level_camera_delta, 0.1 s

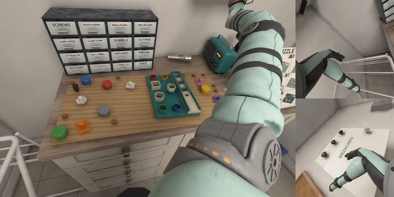R 349 -18 741, -60 -71 36, 71 -27 65, 81, tips 13 -10 103, 18 89 104, 3 90 105. L -470 120 32, 0 100 0, 78 0 -62, 81, tips 13 10 103, 18 -89 104, 3 -90 105. Base. Head -52 42. Camera 490, 5 72 70, 100 -7 0

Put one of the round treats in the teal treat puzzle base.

R488519518490509489500t500500500i500500500m500500500 L500500500500500500500 B500500500 E501500
